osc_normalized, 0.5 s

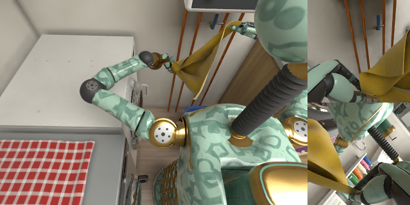R 343 -22 1171, 20 98 0, -98 20 -1, 0, tips 13 33 106, 14 44 106, 5 38 53. L 422 131 917, 0 -57 -82, -100 0 0, 0, tips 6 -31 105, 15 -39 104, 5 -37 52. Camera -115 217 1439, 56 -1 -83, 1 -100 2

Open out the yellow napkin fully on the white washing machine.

[-0.001, -0.002, 0.000, 0.000, 0.000, 0.000, 1.00, 0.000, 0.000, 0.000, 0.000, 0.000, 0.000, 0.000, 0.000, 0.000, -0.001, -0.002, 0.001, 0.000, 0.000, 0.000, 1.00, 0.000, 0.000, 0.000, 0.000, 0.000, 0.000, 0.000, 0.000, 0.000]
